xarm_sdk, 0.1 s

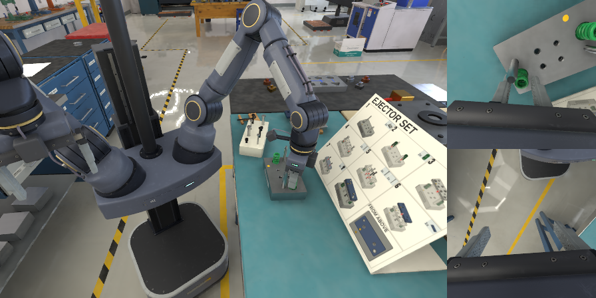R 302 -242 281, 0 0 -100, 0 100 0, 110. L 430 302 67, 0 0 -100, -47 88 0, 33. Base. Camera 738 -148 589, -66 42 -62, 55 83 -2
right.set_servo_cartesian([302.1, -241.9, 280.7, -180.0, -0.1, 180.0])
right.set_gripper_position(850)
left.set_servo_cartesian([429.7, 301.5, 67.2, -179.9, -0.2, -152.1])
left.set_gripper_position(258)
base.move(0.0, 0.0, 0.0)

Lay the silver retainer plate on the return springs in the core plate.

right.set_servo_cartesian([302.2, -241.9, 280.6, -180.0, -0.1, 180.0])
left.set_servo_cartesian([429.4, 301.3, 71.4, -179.9, -0.2, -152.1])
left.set_gripper_position(254)
